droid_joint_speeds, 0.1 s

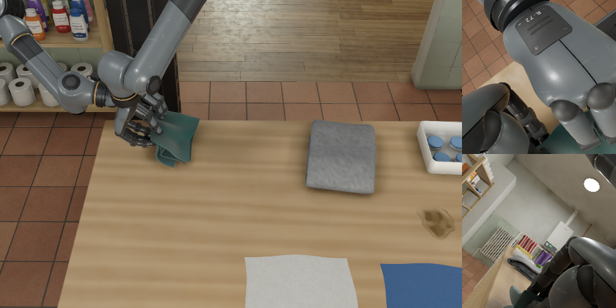R joints 33 25 -60 70 -37 39 70, 491 131 931, 3 68 -73, 4 73 68, 6, tips 15 30 123, 24 52 125, 6 52 127, -13 50 121. L joints 87 31 -113 56 -64 63 125, 577 117 926, -6 64 -76, 2 77 64, 6, tips 15 -27 124, 24 -49 124, 6 -50 125, -13 -47 121. Torso joints 759. Camera 1507 310 1803, -70 0 -71, 0 100 0

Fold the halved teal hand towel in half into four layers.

[-0.22, 0.00, 0.18, -0.20, 0.20, 0.39, -0.40, 1.00, 0.000, 0.000, 0.000, 0.000, 0.000, 0.000, 0.000, 0.000, 0.000, 0.000, 0.000, 0.000, -0.05, -0.54, -0.10, -0.51, -0.06, 0.13, 0.15, 1.00, 0.000, 0.000, 0.000, 0.000, 0.000, 0.000, 0.000, 0.000, 0.000, 0.000, 0.000, 0.000, 0.000]
